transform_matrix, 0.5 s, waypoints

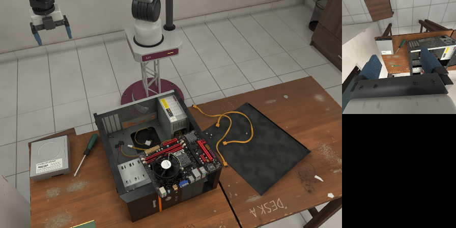R 708 -512 438, 0 0 -100, -9 100 0, 94. Camera 1664 -394 1034, -61 21 -76, 32 95 0
matrix: -0.996 -0.087 -0.001 0.708 -0.087 0.996 -0.002 -0.512 0.001 -0.001 -1.000 0.438; gripper: 0.094

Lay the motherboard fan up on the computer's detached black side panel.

matrix: -0.908 -0.420 -0.002 0.804 -0.420 0.908 -0.004 -0.448 0.004 -0.002 -1.000 0.411; gripper: 0.086
